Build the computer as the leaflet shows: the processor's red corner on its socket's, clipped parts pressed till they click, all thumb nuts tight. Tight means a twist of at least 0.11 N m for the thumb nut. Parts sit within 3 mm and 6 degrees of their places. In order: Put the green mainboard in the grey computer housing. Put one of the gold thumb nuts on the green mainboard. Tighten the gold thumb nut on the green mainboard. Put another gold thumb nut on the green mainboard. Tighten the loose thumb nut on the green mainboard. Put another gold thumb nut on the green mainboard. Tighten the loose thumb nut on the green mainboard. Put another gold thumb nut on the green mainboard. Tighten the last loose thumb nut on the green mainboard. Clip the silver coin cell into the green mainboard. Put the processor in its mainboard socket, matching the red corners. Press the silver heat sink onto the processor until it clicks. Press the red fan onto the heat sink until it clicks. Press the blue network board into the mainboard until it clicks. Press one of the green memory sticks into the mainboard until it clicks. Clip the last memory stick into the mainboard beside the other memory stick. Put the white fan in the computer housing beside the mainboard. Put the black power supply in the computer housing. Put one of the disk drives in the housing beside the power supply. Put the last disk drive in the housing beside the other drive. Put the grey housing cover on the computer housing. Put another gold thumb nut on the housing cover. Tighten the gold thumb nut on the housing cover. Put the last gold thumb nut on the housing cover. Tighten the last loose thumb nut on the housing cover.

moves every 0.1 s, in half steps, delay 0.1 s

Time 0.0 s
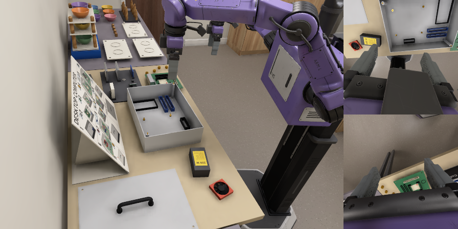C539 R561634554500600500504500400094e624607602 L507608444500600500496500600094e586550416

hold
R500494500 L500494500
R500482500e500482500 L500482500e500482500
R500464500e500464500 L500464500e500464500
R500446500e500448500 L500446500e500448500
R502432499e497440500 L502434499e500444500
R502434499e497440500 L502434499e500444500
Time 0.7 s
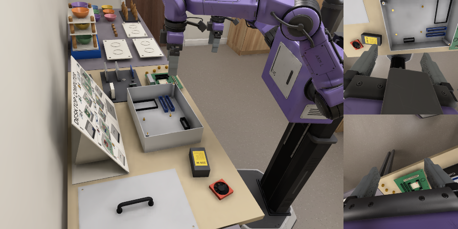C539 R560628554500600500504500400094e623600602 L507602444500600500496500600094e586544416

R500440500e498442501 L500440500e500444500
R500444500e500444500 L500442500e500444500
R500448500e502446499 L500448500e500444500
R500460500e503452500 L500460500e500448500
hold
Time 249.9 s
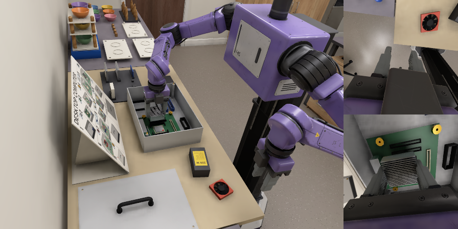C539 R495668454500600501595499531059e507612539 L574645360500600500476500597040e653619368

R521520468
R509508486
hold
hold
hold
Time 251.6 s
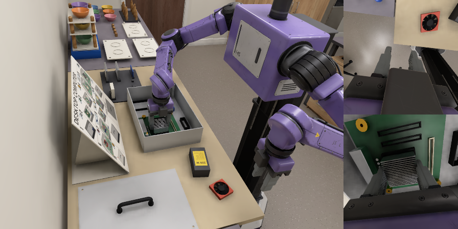C539 R499677449500600500595500530059e509617532 L574645360500600500476500597040e653619368

R501516502
R500516500
hold
hold
hold
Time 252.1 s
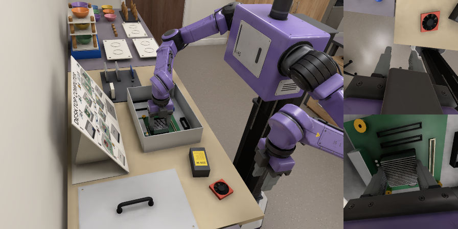C539 R499678449500600500595500531059e509617532 L574645360500600500476500597040e653619368

hold
R500500500
R500494500
hold
R500496500
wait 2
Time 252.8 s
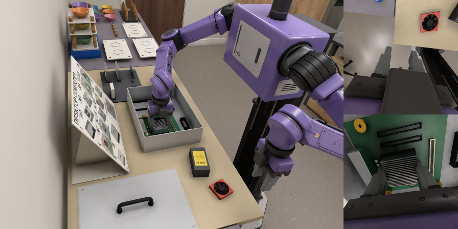C539 R499678449500600500595500531059e509617532 L574645360500600500476500597040e653619368

R500498500500500500515
R500498500500500500511
hold
hold
hold
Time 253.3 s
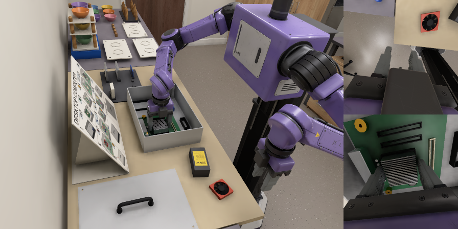C539 R499678449500600500595500531070e509617532 L574645360500600500476500597040e653619368

hold
R500478500e498496501 L488506514500496500500e495490489
R500452503e492482506 L471514531500490500500e487478475
R493418517500504500500e484464522 L448528555500482500500
R487400539500512500500e479448540 L431538572500474500540
R475406575500522500500e483446572 L424556580500466500500
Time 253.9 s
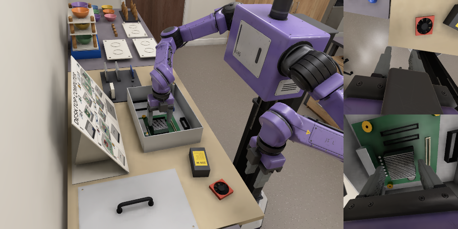C539 R498668451500600500596500529070e507612535 L567649366500600500469500595058e648615362

R467424605502530499470e493452599 L426572578501462502500
R459450628502536499500e506464617 L441594562500464503500
R458466639502542499500e518468623 L458602545500470503500
R456476643502546499500e530470627 L477594526500480503500e474512494
R457480645502548499500e539468622 L488574514e488520504
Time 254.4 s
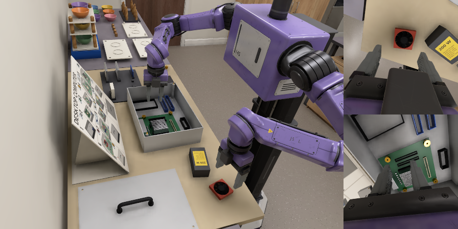C539 R490656475499600500600501504040e508604557 L556666378501600500448501585080e636611354

R457482645502550499500e546470615 L495546506
R457482645502552499500
R457482645502554499500
R457482645502554499500
R456480643500554500500e565468583
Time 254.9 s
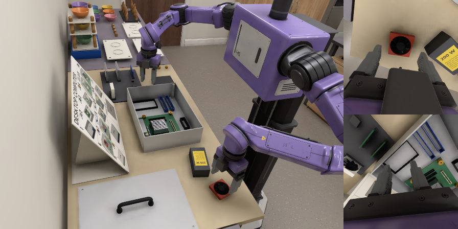C539 R481652504500600500595500468040e518597579 L556672379500600500446500584080e636613355

R456480643500554500500
R456480643500552500500
R456482643502550499500
R456482643502546499500
R456482643502544499500
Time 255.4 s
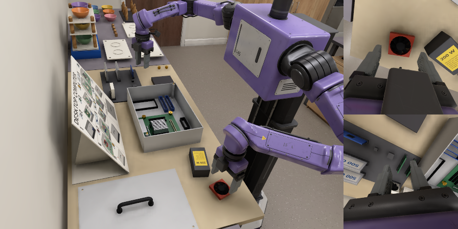C539 R472648533500600500577500436040e531591593 L556672379500600500446500584080e636613355

R458480639500540500500
R459482631500536500500
R467486611500528500500
R474490583500520500500
R484492549
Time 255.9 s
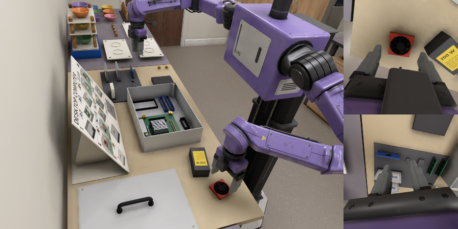C539 R464645558500600499560499420040e538587598 L556672379500600500446500584080e636613355

R492496523503506500500
hold
hold
hold
L501524502500498500500
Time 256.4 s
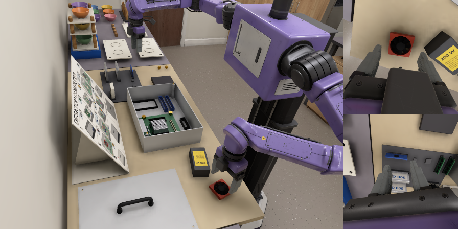C539 R463645560500600500558500419040e538587598 L555672379500600500446500584080e636613355

L502548503e505528514
L504558502e506534518
L501550502e506532518
L500538500e503524515
L500530500
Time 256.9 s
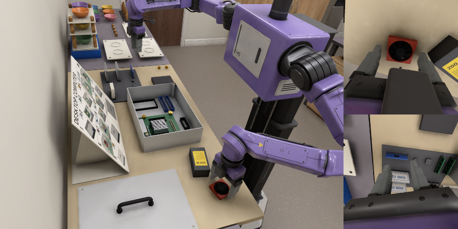C539 R463645560500600500558500419040e538587598 L556681379500600500446500584080e637618358

L500520500
hold
hold
hold
L500500500500500500460
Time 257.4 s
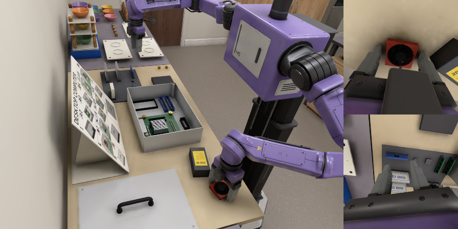C539 R463645560500600500558500419040e538587598 L556684379500600500446500584080e637620359

L500500500500500500460
L500500500500500500460
L500500500500500500490
L500500500500500500490
L500500500500500500490
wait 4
L500478500
L500456500e499476486
L500440500e499468481
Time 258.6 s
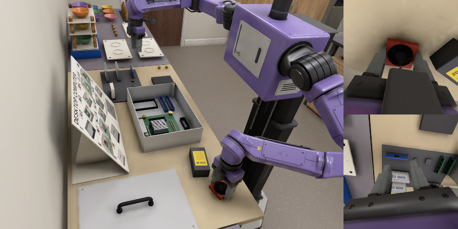C539 R463645560500600500558500419040e538587598 L556683379500600500446500584059e637618358

L501442502e497468482
L501458502e497476485
hold
hold
hold
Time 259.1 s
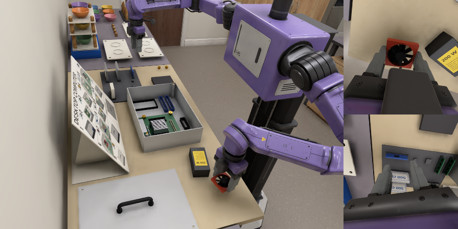C539 R463645560500600500558500419040e538587598 L556673379500600500446500584059e636614355

hold
hold
Le494472485
Le484442472
Le476416460
Le470408462
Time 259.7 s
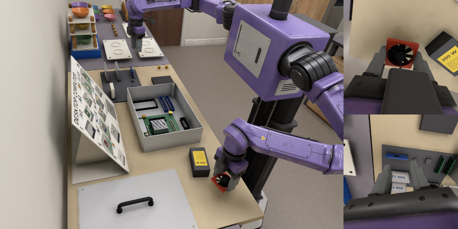C539 R463645560500600500558500419040e538587598 L556673379500600500446500584059e634607352

Le468408466
L500496500e470420475
L497478502e482448486
L490456510
L477432526
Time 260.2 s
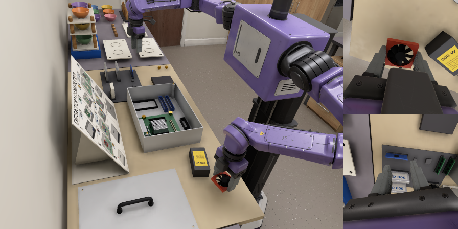C539 R463645560500600500558500419040e538587598 L555671379500600500446500584059e629593347

L463420544500504500500e408362485
L445424567500506500500e361322499
L427438590502510499500
L416456605502512499500
L410470615503512500500
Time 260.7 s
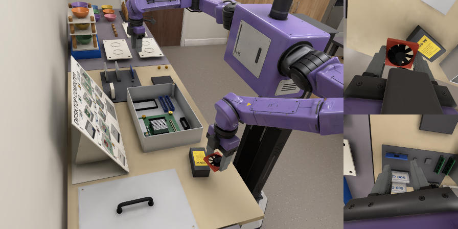C539 R463645560500600500558500419040e538587598 L544657392501600499449502586059e603562348

L407482617504514502500e342442568
L408490619504514502500e355468573
L407494617504514502500e366486577
L407498617501514502500e375496583
L407502617501514502500e386506588
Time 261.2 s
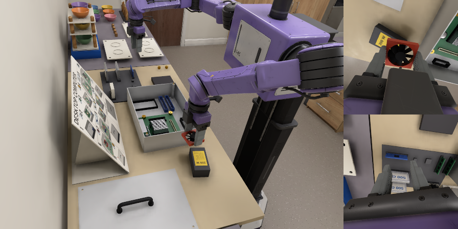C539 R463645560500600500558500419040e538587598 L526655415501600499458501591059e572554363

L407506617501514502500e395516591
L407512614501512502500e404528592
L409518613501512502500
L411532606502510503500
L420546598502510503500
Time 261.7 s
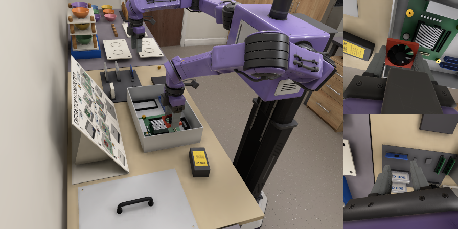C539 R463645560500600500558500419040e538587598 L507658439501600499466501594059e552559383

L438556572e447558570
L460556547
L478542521
hold
hold
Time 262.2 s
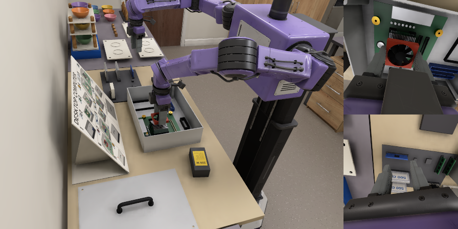C539 R463645560500600500558500419040e538587598 L499667449500600500468500595059e544568393

L500502497500500500500
hold
hold
L500514497
L502528499
L502534499
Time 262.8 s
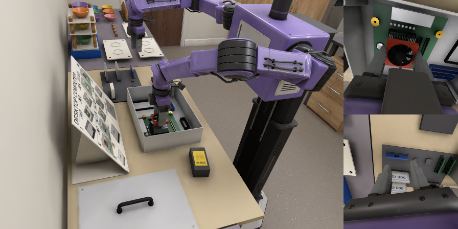C539 R463645560500600500558500419040e538587598 L499668448500600500468500595059e544569394

L500528500
L500522500
L502518499
L502512499
hold
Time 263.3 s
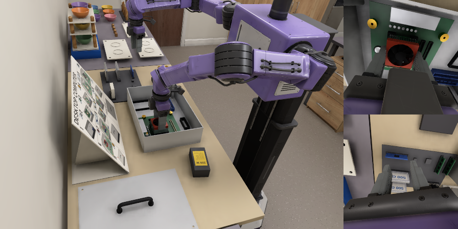C539 R463645561500600500558500419040e538587598 L499673449500600500468500595059e543571395

hold
hold
L500500500
L500496500e501502494
hold
hold
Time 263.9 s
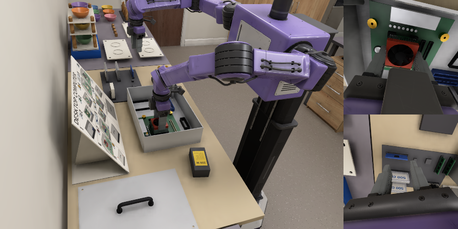C539 R463645561500600500558500419040e538587598 L499673449500600500468500595059e543571394

hold
hold
L500498500500500500515
L500498500500500500511
hold
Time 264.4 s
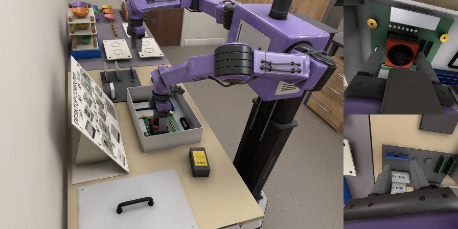C539 R463645560500600500558500419040e538587598 L499673449500600500468500595070e543571394

hold
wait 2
R497512502500482500500 L500480500
R491524504500460500500 L502456496500502500500
R485540506500432500500e493514493 L512430476500508500500
R481550508498410501482e486518491 L525418450500516500500
